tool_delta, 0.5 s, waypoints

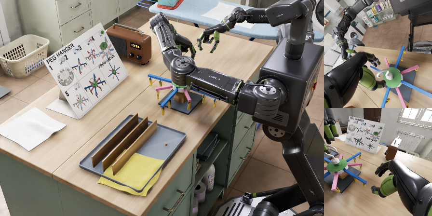R 218 991 1802, -26 86 -44, -93 -9 36, 38, tips 15 20 124, 24 73 125, 7 74 125, -9 40 66, -21 39 60. L 94 941 1605, 0 100 0, -95 0 -32, 52, tips 15 -13 124, 24 -80 125, 7 -81 125, -10 -41 64, -22 -39 59. Base. Camera 1162, 0 60 80, 100 0 0

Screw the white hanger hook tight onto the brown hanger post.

R501500500500500500501t500500500i500500500m500500500r500500500l500500499 L500502501499500429499t500500501i500500500m500500501r500501502l500500499 B500500500
